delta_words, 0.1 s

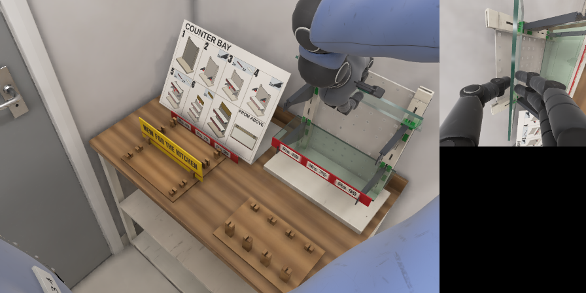R 297 551 661, 50 65 57, -45 76 -47, 5, tips 0 -14 177, 15 14 178, -15 14 178. Camera 934, 0 75 66, 100 0 0

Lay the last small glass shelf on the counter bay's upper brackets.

R right 1 tipaway 0 open 13t500491500i500508500m500508500
